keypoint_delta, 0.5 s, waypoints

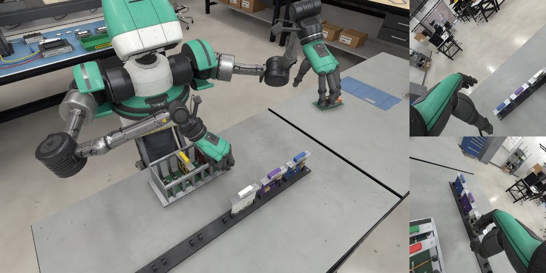R 26 599 522, -1 100 1, 96 1 -27, 24, tips 15 27 124, 24 66 126, 6 67 125, -10 40 66, -21 40 59. L 293 408 620, 0 100 0, -43 0 90, 96, tips 15 12 123, 21 -106 124, 4 -106 125, -13 -107 122, -28 -104 102. Camera 773, -2 68 74, 100 2 0

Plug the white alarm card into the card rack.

R576504445519500518484500480t500500500i500500500m500500500r500500499l500500500 L500500500
